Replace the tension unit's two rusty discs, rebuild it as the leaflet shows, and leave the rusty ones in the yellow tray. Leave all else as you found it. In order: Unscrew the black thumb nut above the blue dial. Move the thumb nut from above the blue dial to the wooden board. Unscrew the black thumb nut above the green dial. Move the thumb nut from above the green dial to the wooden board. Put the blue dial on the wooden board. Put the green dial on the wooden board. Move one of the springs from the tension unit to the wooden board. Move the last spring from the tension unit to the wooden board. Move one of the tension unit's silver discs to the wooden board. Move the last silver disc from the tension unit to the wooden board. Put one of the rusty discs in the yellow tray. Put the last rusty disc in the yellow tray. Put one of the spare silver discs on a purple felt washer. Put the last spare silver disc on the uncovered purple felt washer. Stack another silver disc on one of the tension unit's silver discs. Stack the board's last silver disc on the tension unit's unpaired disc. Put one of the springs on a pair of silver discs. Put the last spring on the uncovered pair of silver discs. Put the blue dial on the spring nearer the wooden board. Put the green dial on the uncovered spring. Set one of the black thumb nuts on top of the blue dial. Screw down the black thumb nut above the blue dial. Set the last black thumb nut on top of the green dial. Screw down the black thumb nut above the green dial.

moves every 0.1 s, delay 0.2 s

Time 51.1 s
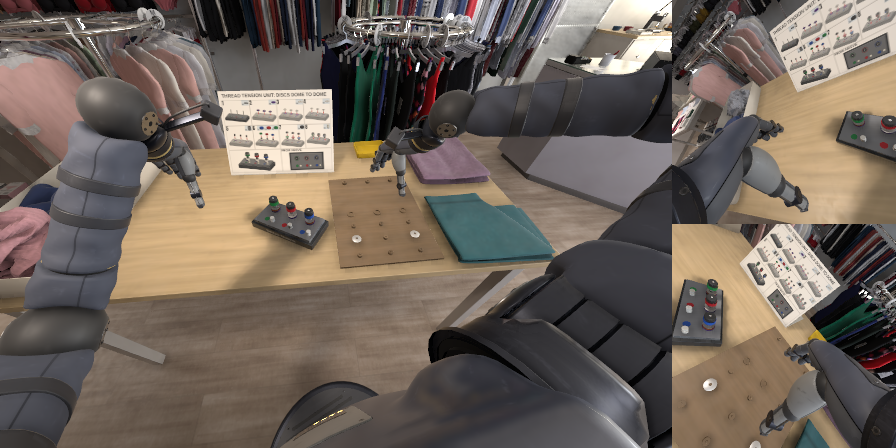C548 R535591365500600500453500588096t515488623i521606624m504606625r487607622l472604602e611524300 L425581343500600500547500412096t515512623i521394624m504394625r487393622l472396602e408585269

hold
B505500500
B517500500
B533500500
B545500500
B551500501
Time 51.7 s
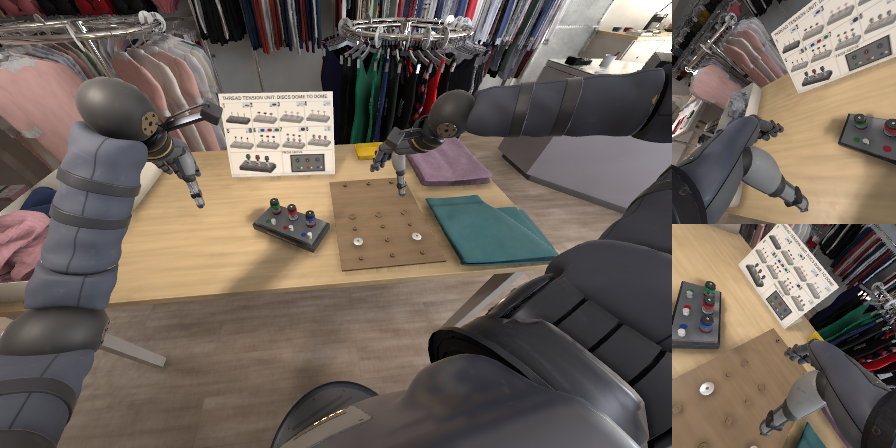C548 R534591366500600501453499588096t515488623i521606624m504606625r487607622l472604602e611524300 L425580344500600501547501412096t515512623i521394624m504394625r487393622l472396602e408585269

B550500501
B543500500
B530500500
B514500500
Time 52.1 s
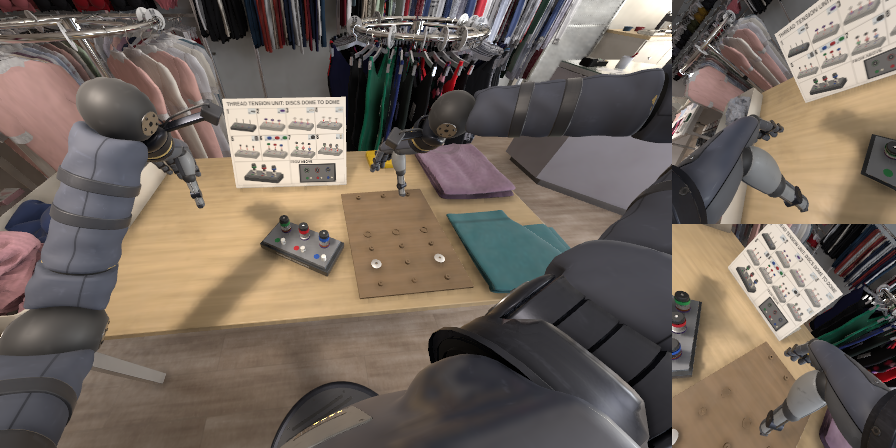C548 R535592365500600500453500588096t515488623i521606624m504606625r487607622l472604602e613524297 L425581343500600500547499412096t515512623i521394624m504394625r487393622l472396602e409585266

hold
hold
hold
hold
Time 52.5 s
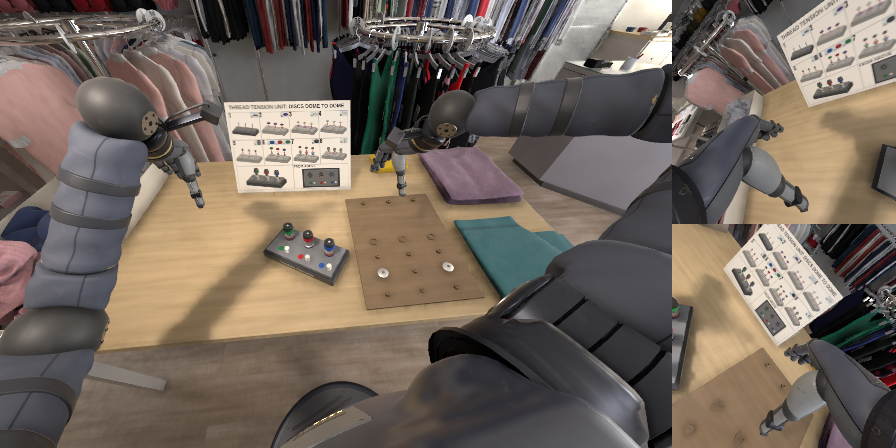C548 R535591365500600500453500588096t515488623i521606624m504606625r487607622l472604602e611524300 L425581343500600500547500412096t515512623i521394624m504394625r487393622l472396602e408585269

hold
hold
hold
hold
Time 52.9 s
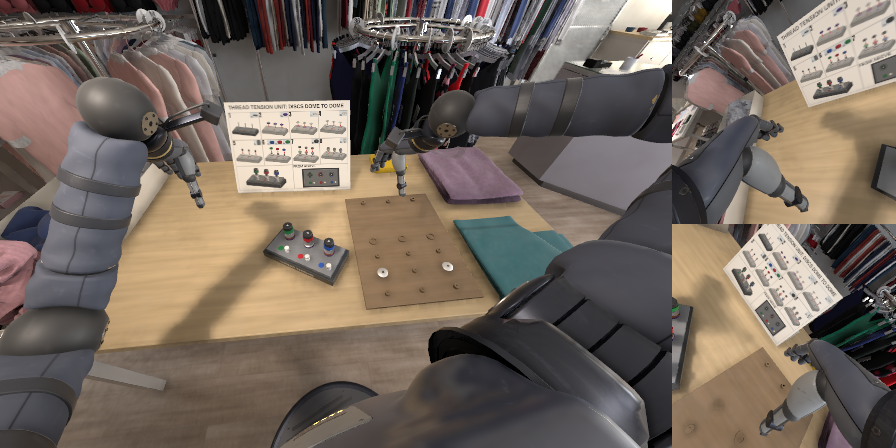C548 R535592365500600500453500588096t515488623i521606624m504606625r487607622l472604602e612524299 L425581343500600500547500412096t515512623i521394624m504394625r487393622l472396602e408585268

hold
hold
hold
Ri501500500m501500500r500484501l500495502
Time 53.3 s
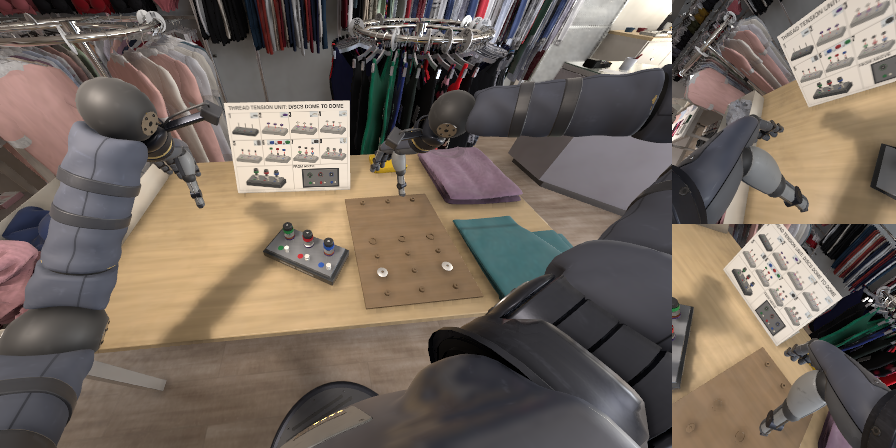C548 R535591365500600500453500588096t515488623i521606624m504606625r487607622l472604602e611524300 L425581343500600500547500412096t515512623i521394624m504394625r487393622l472396602e408585269

Ri502500500r500456492l502471507
Ri502500500m502500500r502439465l506443491
Rr503454448l507443463
Rr502481459l504470455
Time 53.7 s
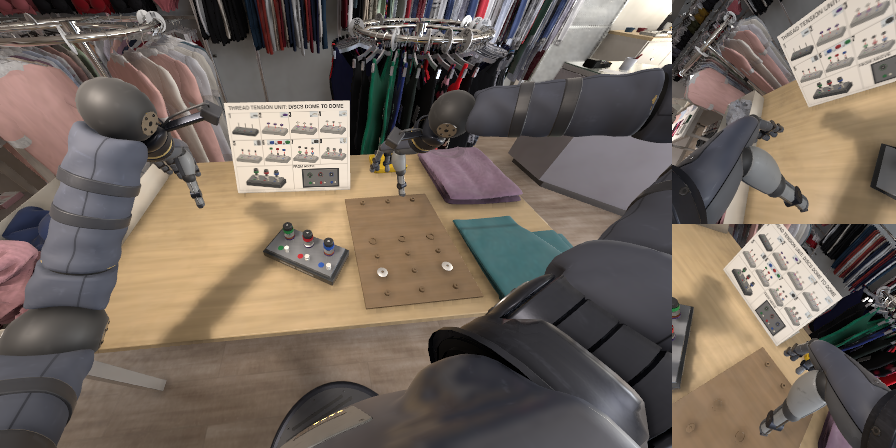C548 R535591365500600500453500588096t515488623i523605624m505606625r487572618l473583609e611524300 L425580343500600500547500412096t515512623i521394624m504394625r487393622l472396602e408585269

Rl500494469
Rl500500491
Rt500501500m500499500r500500496l501500496
R498500499r500501497
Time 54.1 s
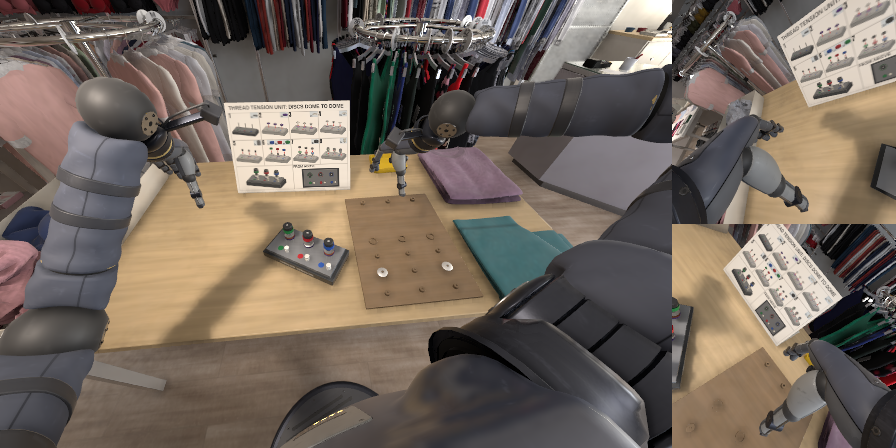C548 R535591365500600500453500588096t515488623i523606624m506606625r490540569l478539563e611524300 L425581343500600500547500412096t515512623i521394624m504394625r487393622l472396602e408585269

R496501497500501500500t500502501i500498501m500498500
R493503494500502500500m500498500r500500499l500500499
R489504491500502500500t500505501i500495501m500498500
R484505487500503500500t500506501i500498500
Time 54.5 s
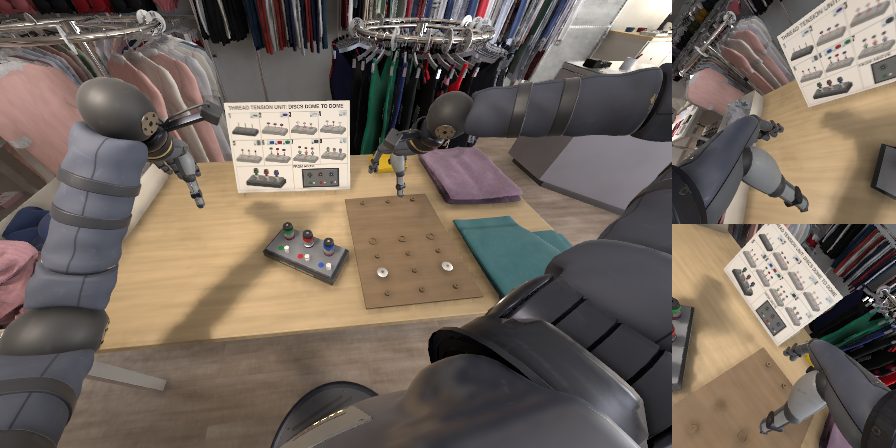C548 R533592364500600500454500589096t515489623i523605625m506605625r490540566l479539560e611523300 L425581344500600500547500412096t515512623i521394624m504394625r487393622l472396602e408585269

R480506484500504500500t500514503i500495502m500494501r500500498l500500498
R475508480500505500500t500505500i501495500m500495500r500501500l501500500
R471509477500506500500t500505499i501493500m500493500r500500501
R469510475500506500500t500504498i500491499m500490499r500500501l500500501
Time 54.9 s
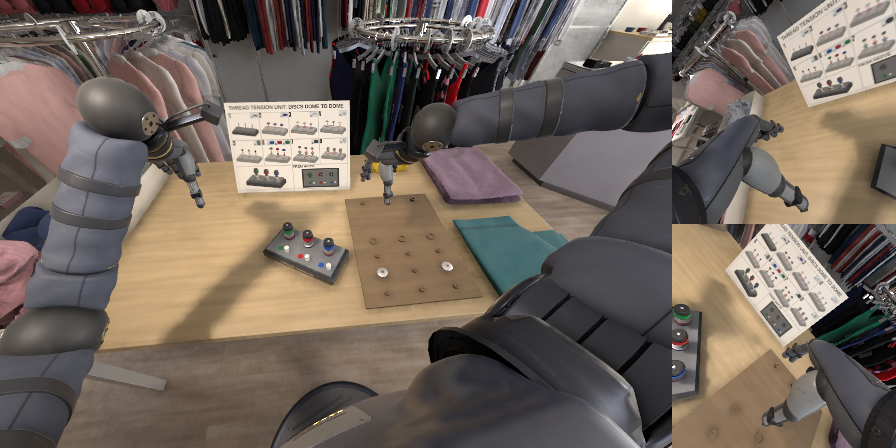C548 R526594358500600500458500591085t515500626i523599626m506600626r490540565l478539559e606519303 L425581344500600500547500412096t515512623i521394624m504394625r487393622l472396602e408585269

R468510473500507501500t500507500i500498500m500494500r500500499l500500499
R469510475500507501500t500501500i500500499m500499500r500501500l500501500
R471510478500506500500t500505500i500493500m500493500r500500501l501500500e461493521
R476511481500506500500i500489500m500488500r500500501l500500501e468502521
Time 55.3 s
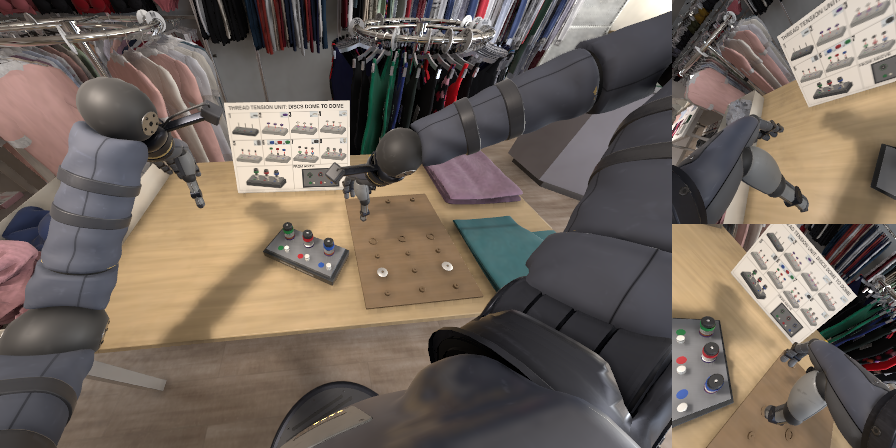C548 R512599347500600500468500595071t515506625i524592626m506591625r490540565l479539559e593512311 L425581344500600500547500412096t515512623i521394624m504394625r487393622l472396602e408585269

R480512485500505501500t500506500i500488500m500488500e474509521
R484513487499503501500t500504500i500495500m500495500e480514519
R488514489t500504500i500496500m500497500e485517517
R491513491t500504500e486514513
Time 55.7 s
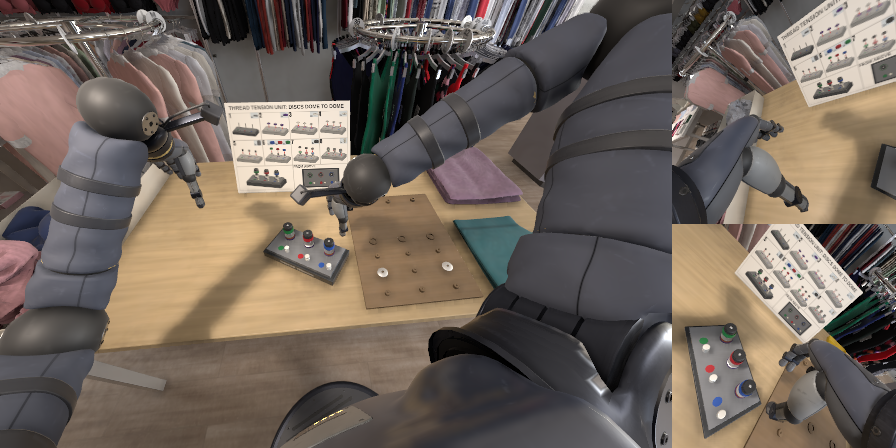C548 R502604339500600500475500597054t515510624i524580625m506580625r490540566l479539560e578512321 L425581344500600500547500412096t515512623i521394624m504394625r487393622l472396602e408585269

R491512493500500500500t500504500m500498500e485508509
R493510495t500508499i500496499m500496499r500500499l500500499
R495506497t500501500i500499500m500499500
R498503498i500501500
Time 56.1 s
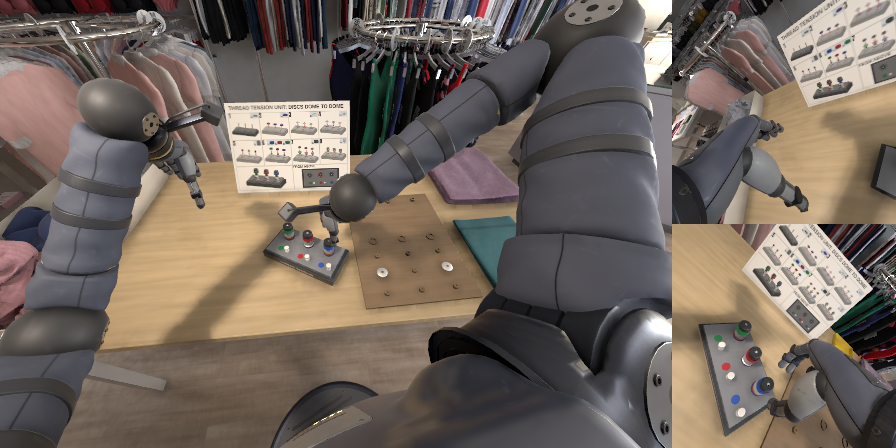C548 R498610335500600500476500597047t515515624i524577625m506578625r490540566l479539560e571518327 L425581344500600500547500412096t515512623i521394624m504394625r487393622l472396602e408585269

Rt500498500l501500500
Rr500500501
hold
hold
R500501500i500499500
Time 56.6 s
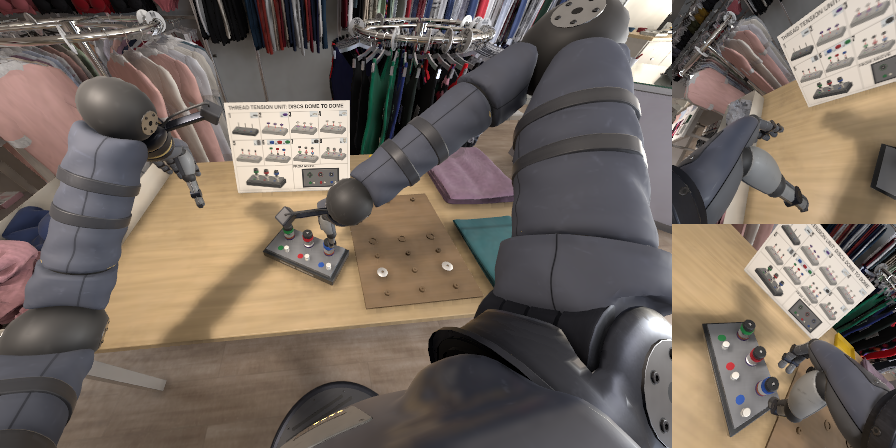C548 R497611335500600500476500597046t515516624i524577625m506577625r490540566l479539559e568518328 L425580344500600500547500412096t515512623i521394624m504394625r487393622l472396602e408585269

R499503501t500501500m500499500
R499506501t500504500i500498500m500498500r500500499
R500508501t500501500r500500499
R500509501t500505500i500498500m500498500
R500508501t500500501r500500501
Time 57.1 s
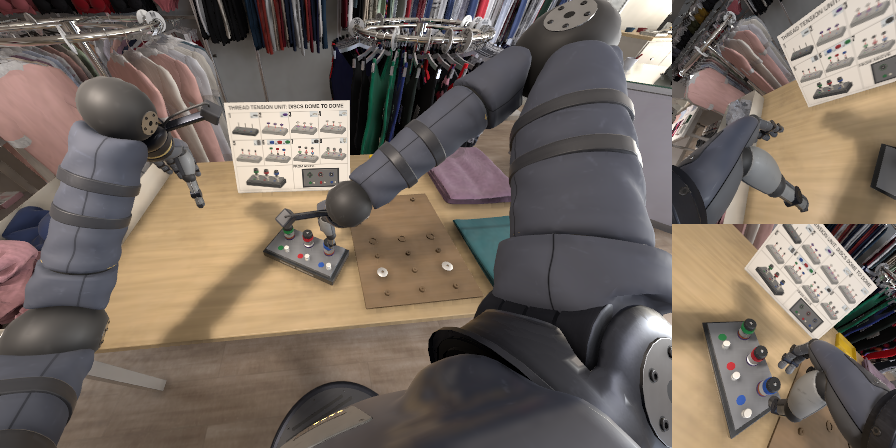C548 R497613335500600500476500597042t515518624i524576625m506576625r490540566l479539559e568519328 L425580344500600500547500412096t515512623i521394624m504394625r487393622l472396602e408585269

R500507501t500504500i500498500m500498500r499500500
R500507500t499500500r500500501
R500506500
R500505500t500499500
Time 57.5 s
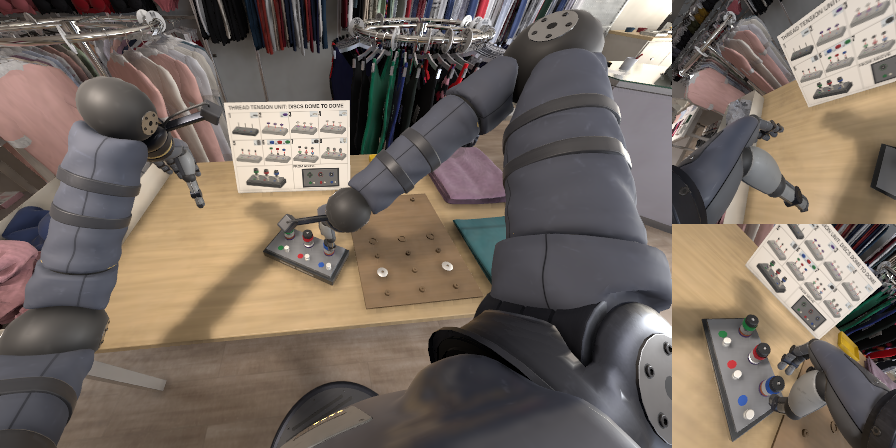C548 R497616336500600500476500597038t515521624i524574625m506573625r490540566l479539559e566521330 L425580344500600500547500412096t515512623i521394624m504394625r487393622l472396602e408585269

hold
hold
R500500500r500500499
hold
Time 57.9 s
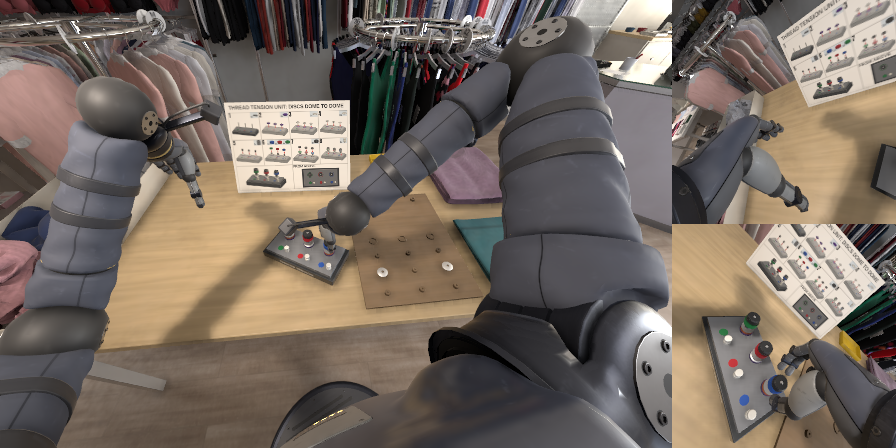C548 R496618336500600500476500597038t515520624i524573625m506573625r490540566l479539559e565523331 L425580344500600500547500412096t515512623i521394624m504394625r487393622l472396602e408585269

Rt500502500i500498500m500498500
R500500499t500506499m500497499
R501500498t500501500i500499500m500499500
Rt500507499i500497499m500497499
Rt501517496i499491498m500492498r500500497l500500498
Rt500501500i500499500m501500500r499500500l500500501
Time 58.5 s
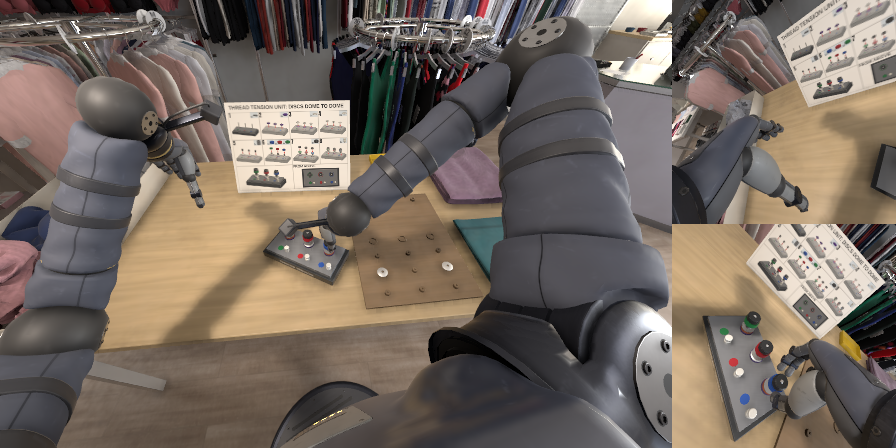C548 R497618335500600500476500597033t515524624i524572625m506571625r490540566l479539559e565523331 L425580344500600500547500412096t515512623i521394624m504394625r487393622l472396602e408585269

Rt500494501r500500501l500500501
Ri501502502m500501502
Rt500497501i500497501m500497501
Ri500495500m500496500
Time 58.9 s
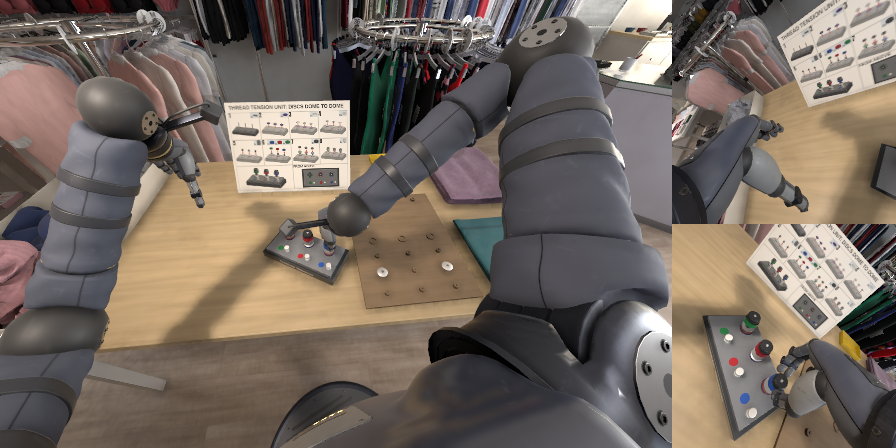C548 R497618335500600500476500597029t515526624i524569625m507569625r490540566l479539560e565523331 L425580344500600500547500412096t515512623i521394624m504394625r487393622l472396602e408585269

R500500499i500493500m500494500
Ri500494500m500495500
Ri500496500m500498500
Rt501513498i499494498m500495498r500500499l500500499
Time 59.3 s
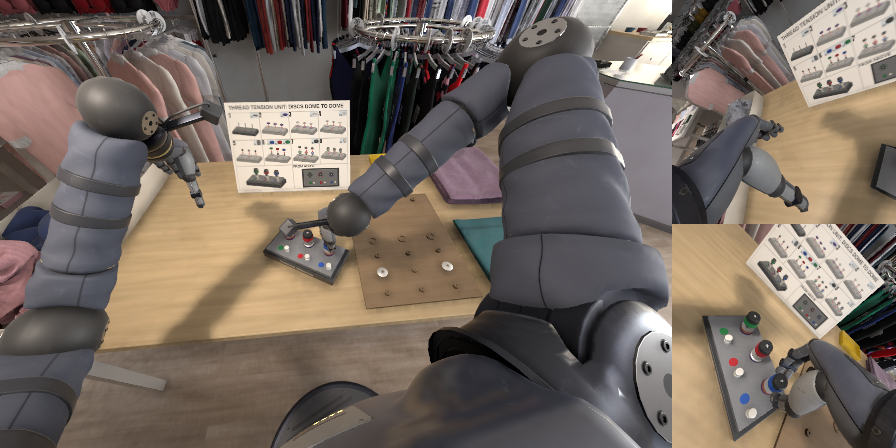C548 R497618335500600500476500597025t515524625i524564626m506564626r490540566l479539560e565523331 L425580344500600500547500412096t515512623i521394624m504394625r487393622l472396602e408585269

Rt502526492i498488496m499489495r500500497l500500497
Rt504535486i497483493m499483492l501500497
Rr500500497
Rt502527488m499483492r500500497l501501498
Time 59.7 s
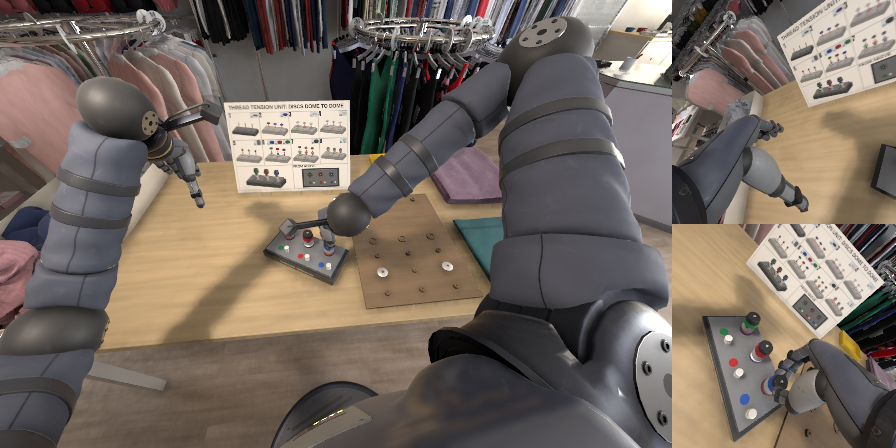C548 R497618335500600500476500597012t516533623i524559625m506563625r490540564l478539558e565523331 L425580344500600500547500412096t515512623i521394624m504394625r487393622l472396602e408585269

Rt501519493i498489496m499487495r500500497l501500498
Rt501521492i498487496m500487495r500500497l500500498
Rt501519493i497488496r500500497l500500498
Rt501521492i496486495m500489495l500500498
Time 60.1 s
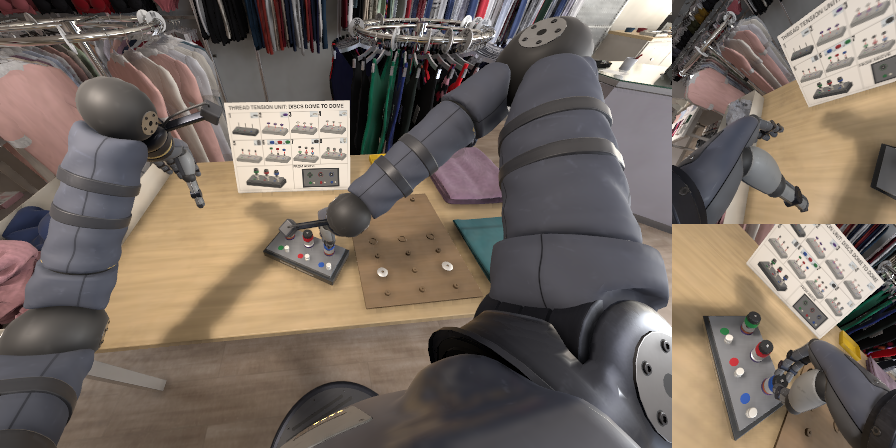C548 R497618335500600500476500597008t517536623i524559625m505558624r491540561l479540555e565523331 L425580344500600500547500412096t515512623i521394624m504394625r487393622l472396602e408585269

Rt502525490i496483494m499487494r499501498l500501498
Rt502527488i496482493m499486493l500501498
Rt499504500i498496499m501498500r499500508l501499506
Rt501517494i497490496m501492496r500500506l501499505
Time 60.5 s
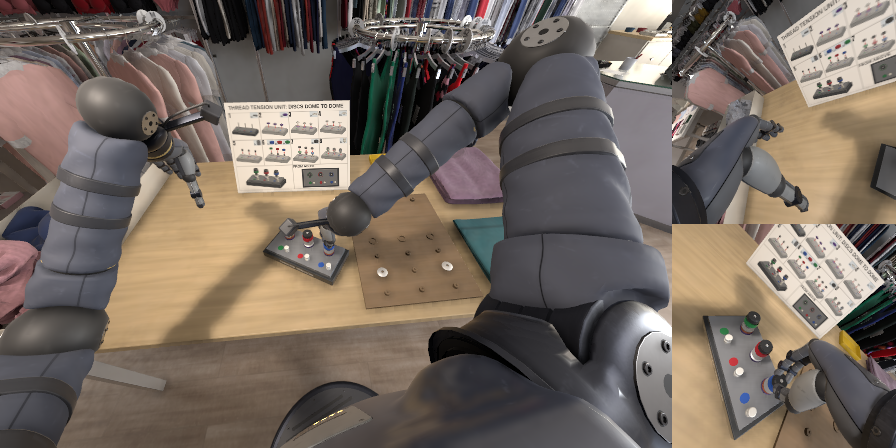C548 R497618335500600500476500597007t517536623i525559625m505557624r490540558l478540553e566523331 L425580344500600500547500412096t515512623i521394624m504394625r487393622l472396602e408585269

Rt502529487i496483493m501486493r500501501l501500501
Rt503532485i496481492m500483491r500500497
Rr500500497
Rm501485492r500500497l501501498
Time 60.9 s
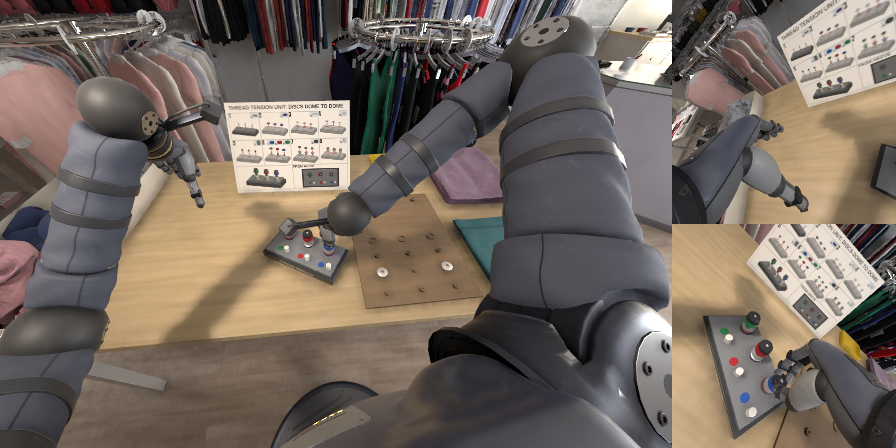C548 R497618335500600499476500597007t516536623i524559625m504557625r490541562l478540556e566523331 L425580344500600500547500412096t515512623i521394624m504394625r487393622l472396602e408585269

Rl501501498
Rr500501497l500501498
Rt503531484i495481492m502485492l500501498
hold
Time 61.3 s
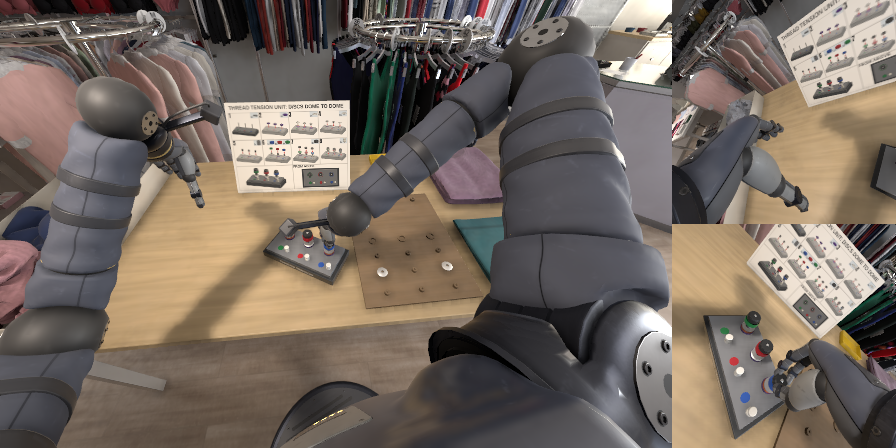C548 R497618335500600499476501597006t517537623i525559625m503556624r490541559l478541553e566523331 L425580344500600500547500412096t515512623i521394624m504394625r487393622l472396602e408585269

Rr499501499
Rt502533484i497480492
Rr499501499
Ri497480492r500501499
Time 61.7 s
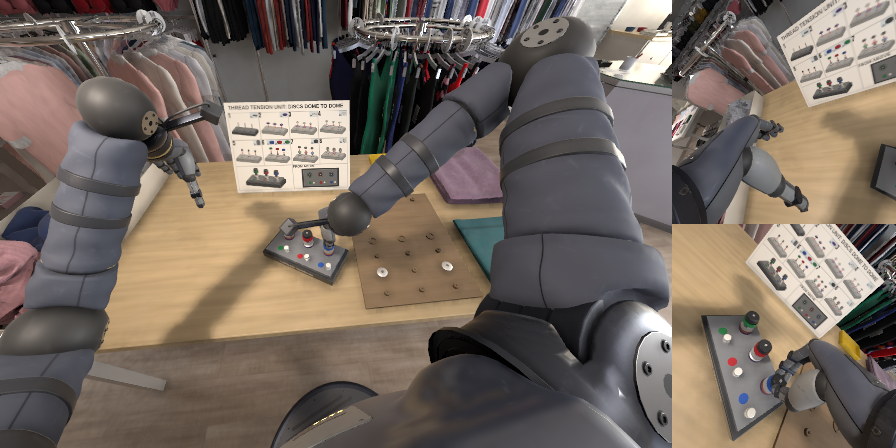C548 R497618335500600500476500597008t518535624i523560626m508556624r490542557l478542552e566523331 L425580344500600500547500412096t515512623i521394624m504394625r487393622l472396602e407585269

hold
hold
Ri497479492
hold
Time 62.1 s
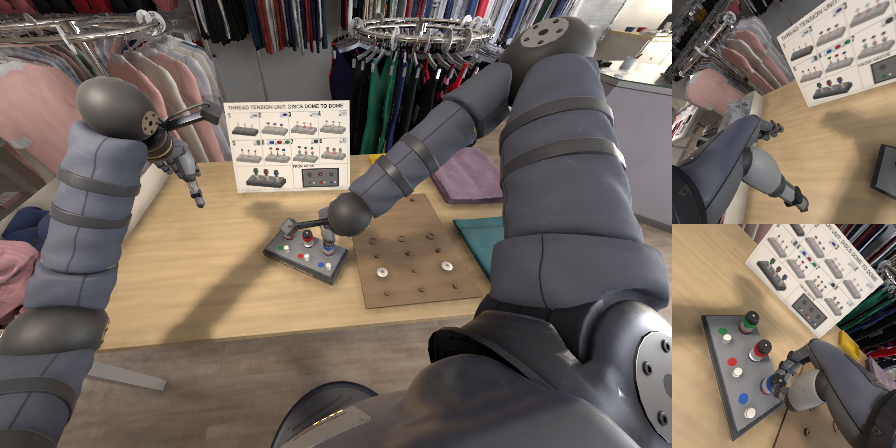C548 R497618335500600500476500597008t518535624i523560626m508556624r490543556l478542551e566523331 L425580344500600500547500412096t515512623i521394624m504394625r487393622l472396602e408585269

hold
Rt501535483m497484492
hold
Rl500500499
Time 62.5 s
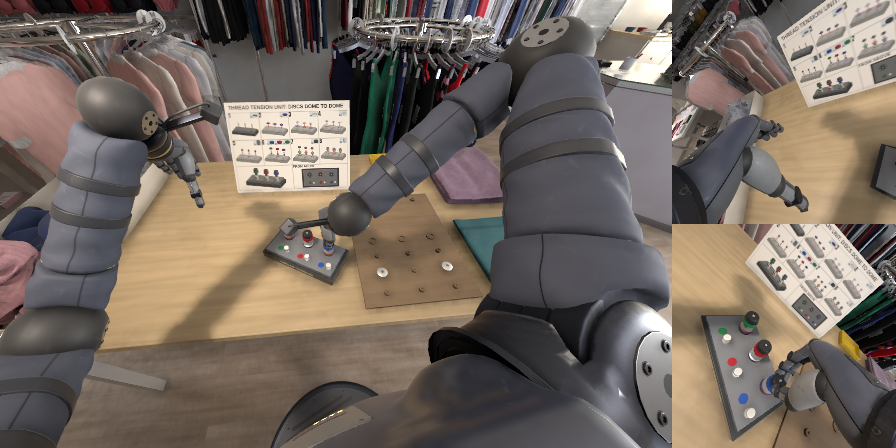C548 R497618335500600500476500597008t518535624i523560626m508556624r490543556l477542551e566523331 L425580344500600500547500412096t515512623i521394624m504394625r487393622l472396602e408585269

Rt501529487i498482493m497488494
Rt500525490i499485494m498490495
Rt499522492i499486495m499491496
Rt499518494i498488496m500492497
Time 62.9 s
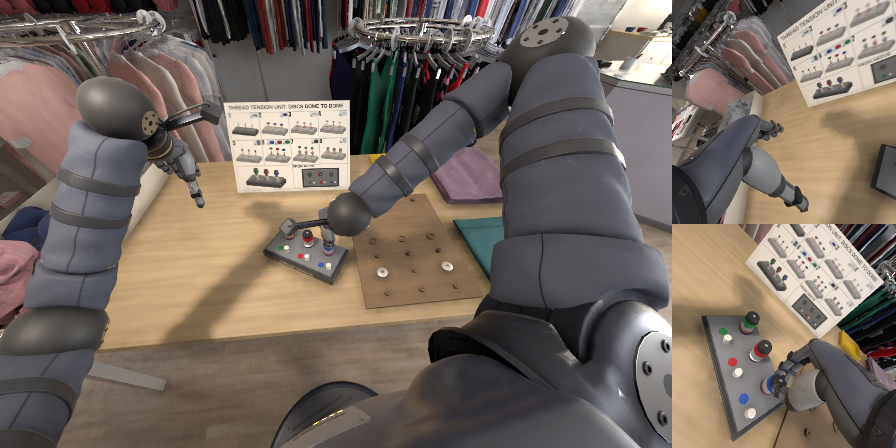C548 R497618335500600500476500597007t518535624i523559626m506556624r490543556l477542551e566523331 L425580344500600500547500412096t515512623i521394624m504394625r487393622l472396602e408585269

Rt499514496i497490497m500493498
Rt499512497i497492498m500494498
Ri498492497
Rt500513496l501500500
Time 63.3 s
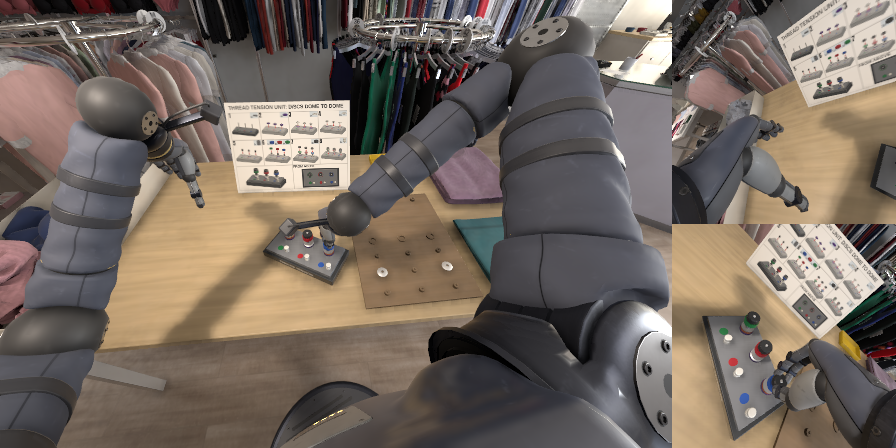C548 R497618335500600500476500597008t516535624i524559626m505557625r490543556l477542551e565523331 L425580344500600500547500412096t515512623i521394624m504394625r487393622l472396602e408585269

hold
Rt500507498i499496499m500497499
Rt500499500i500500501m500499500l499500500
Rt500498500i500501500m500502500
Rt500497500i499503500m500503500
Rt500497500i500504500m500504500
Rt500494500i500509500m500509501r500499502l501499502
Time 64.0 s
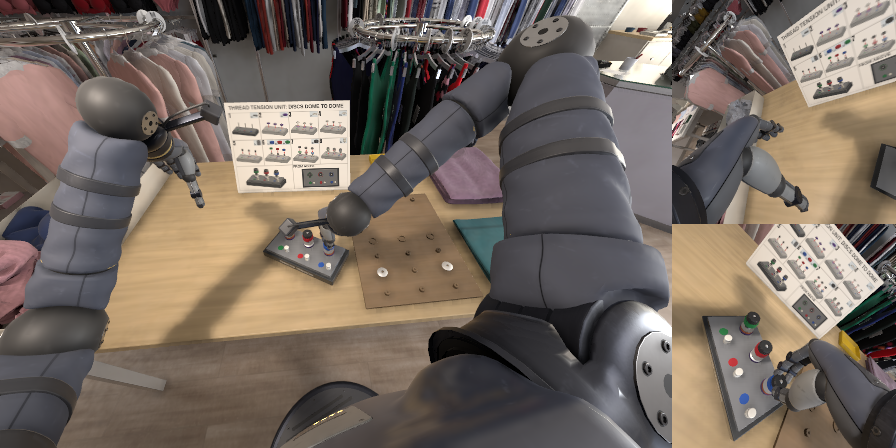C548 R497618335500600500476500597011t516532625i525559626m505558625r490543556l477542551e565523331 L425580344500600500547500412096t515512623i521394624m504394625r487393622l472396602e408585269

Rt500494499i500511499m501512500r500499505l501499504
Ri499507499m501512501r500499506l501499505
Rt499498500i499501500m502510501r500498506l501498505
Rm501501500r500499505l501499504
